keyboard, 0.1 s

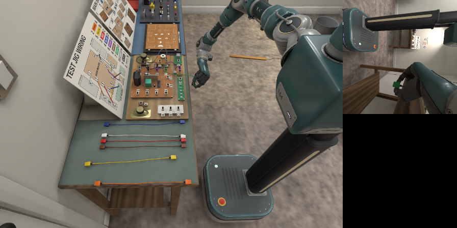R 145 837 780, -58 65 -48, 58 -8 -81, 4, tips 15 33 124, 17 58 125, 7 45 63, -10 42 56, -22 42 51. Base. Camera 1550, 1 82 57, 100 -1 0

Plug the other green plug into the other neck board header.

> d2 r13 w1 e2 j1 x4 thumb 1 1 0 ring 0 1 -1
